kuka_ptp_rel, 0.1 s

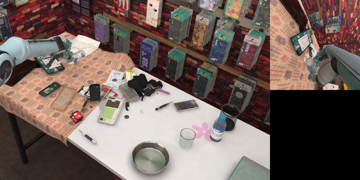R joints -67 4 44 72 53 14 -116, 550 750 94, 56 34 -75, -52 85 0, 32, tips 18 28 148, 29 77 149, 8 78 149, -12 51 67, -26 50 61. Camera 655 -628 1074, 13 74 -66, 99 -13 5

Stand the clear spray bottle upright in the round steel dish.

PTP_REL {A1 0.61, A2 0.71, A3 -3.35, A4 2.53, A5 -2.96, A6 0.59, A7 4.41}
GRIP(17.6)
